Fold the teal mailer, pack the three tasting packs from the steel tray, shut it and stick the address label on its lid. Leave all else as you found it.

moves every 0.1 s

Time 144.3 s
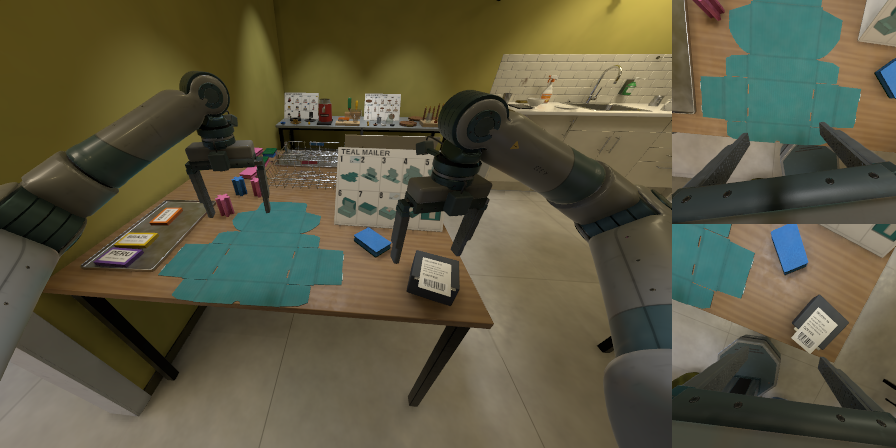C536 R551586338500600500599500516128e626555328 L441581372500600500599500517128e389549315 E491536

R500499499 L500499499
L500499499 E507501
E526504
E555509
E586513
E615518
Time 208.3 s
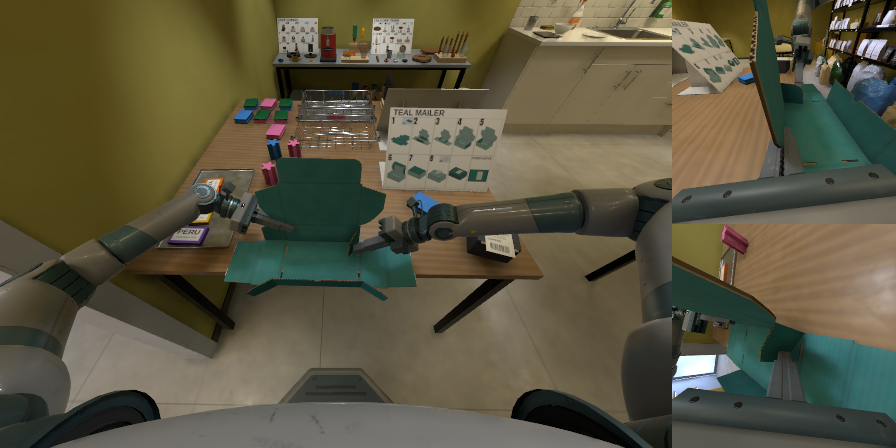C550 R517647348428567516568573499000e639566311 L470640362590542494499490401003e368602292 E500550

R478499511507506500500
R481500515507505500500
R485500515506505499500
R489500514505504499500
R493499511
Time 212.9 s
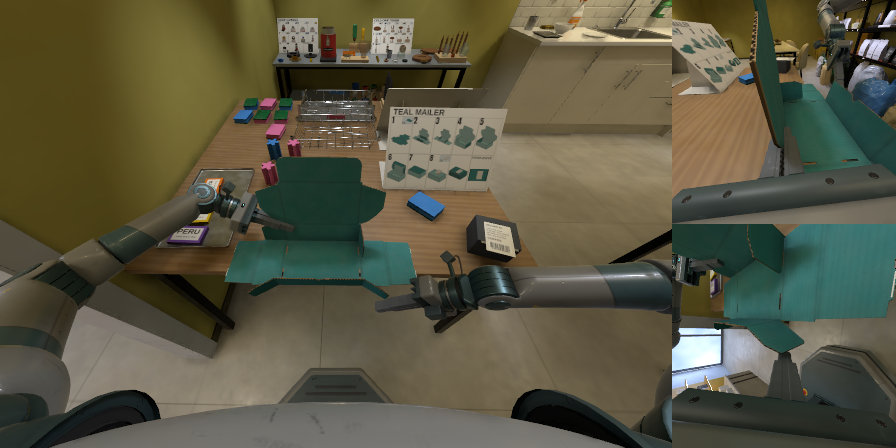C550 R530651304426567509567574492000e657576282 L470640363591542495499490401003e368602292 E500550

R512494526500498500500
R516492530500497500500e498465517
R513492533
R508493533501497500500
R502493530e492489516
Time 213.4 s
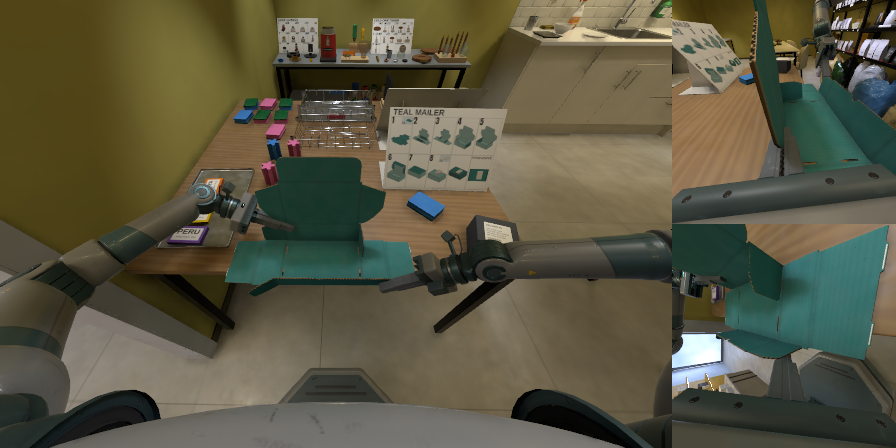C550 R535648317426567506567574494000e656564289 L470640363591542495500490401003e368602292 E500550

R497493528500497500500
R491493525500498500500
R486494524500497500500
R480495521 L500499498500501500500
R477495518501498500500
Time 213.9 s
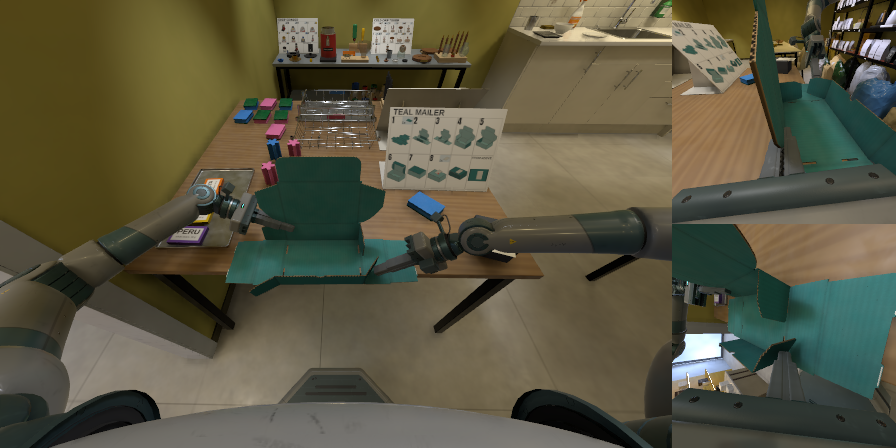C550 R531646329426567503567574497000e651563297 L470640363591542496500490400003e367602291 E500550

R475497512501498500500
R475498507501498500500 L500499499
R482499503
hold
R498500500500500500500
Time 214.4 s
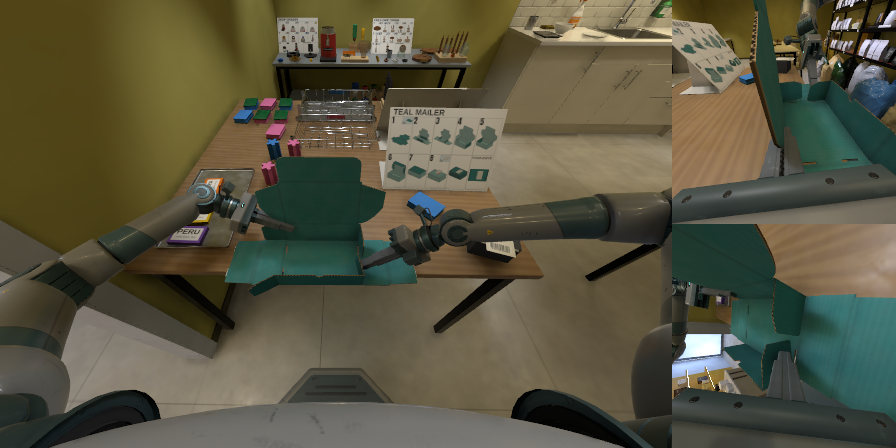C550 R522646332426567501567574499000e644563306 L470640363591542495500490401003e368602291 E500550

hold
hold
hold
hold
R491499499500498500500
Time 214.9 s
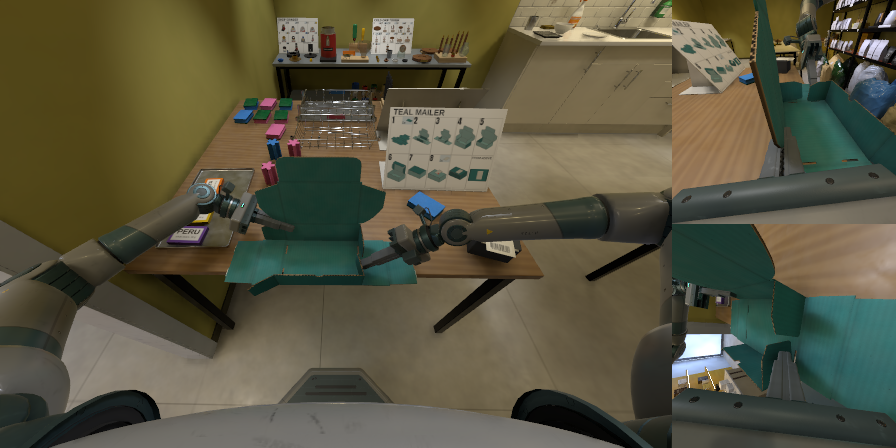C550 R522646333426567501567574499000e644564306 L470640363591542495500490401003e368602292 E500550

R483499498500497500500
R477500495500495500500e482502519
R477500491500494500500
R479501487500494500500
R481503485500494500500
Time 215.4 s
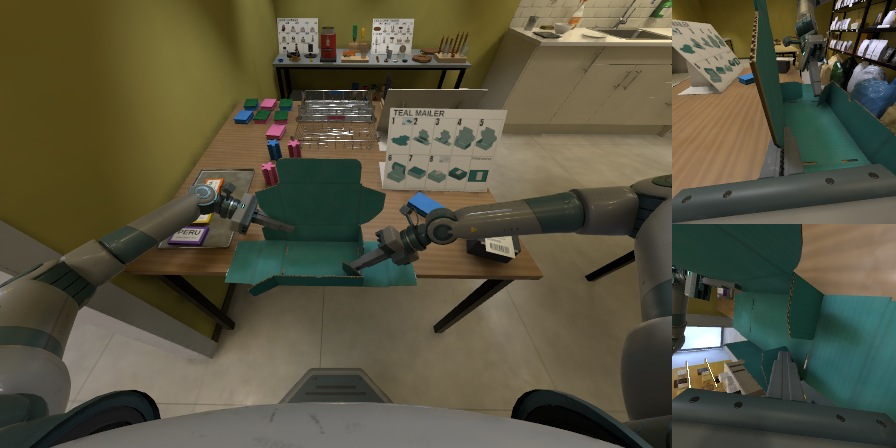C550 R514647330426567495567574504000e638565312 L470641363591542495499490401003e368602292 E500550

R484503484500495501500
R487503484500495501500
R490502485
R494501487501497500500e493500506
R497501491
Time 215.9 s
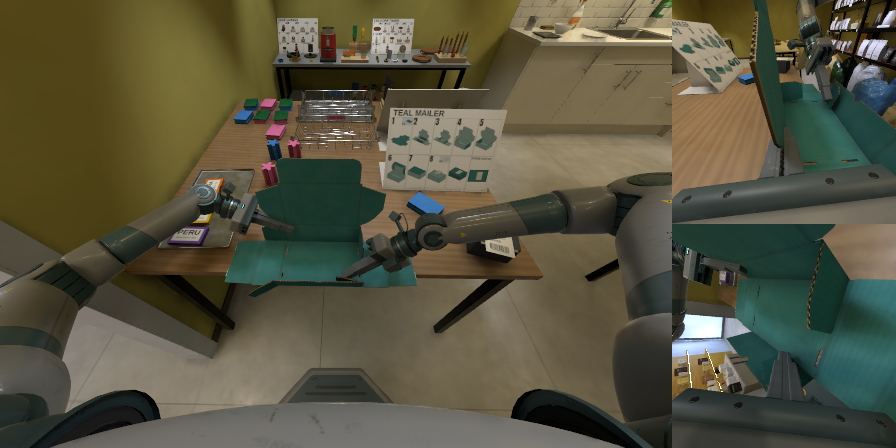C550 R509648324426567491566574508000e634567315 L470641362591542495499490401003e368602292 E500550

R499500495
hold
hold
hold
R500499499
